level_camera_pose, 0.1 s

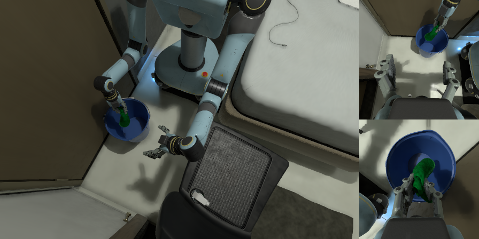R -322 902 364, 9 98 -20, -91 0 -41, 13. L -105 706 152, -66 71 27, 37 0 93, 104. Camera 1263, 1 94 33, 100 -1 0
R419726341509598480409500459013 L474677288434571527537500593104

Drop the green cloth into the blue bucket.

R419725341509598480409500459007
